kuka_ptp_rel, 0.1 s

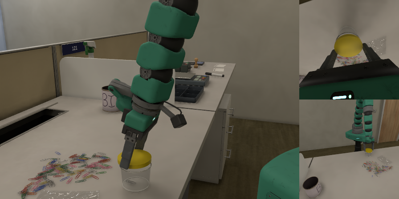R joints -45 8 -1 34 25 2 -23, 356 331 81, 19 19 -96, -71 70 0, 80. Torso joints 355. Camera -231 567 401, 87 -41 -28, -43 -90 0

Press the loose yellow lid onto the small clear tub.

PTP_REL {A1 0.03, A2 0.02, A3 0.06, A4 0.04, A5 -0.06, A6 -0.07, A7 -0.06}
GRIP(69.9)
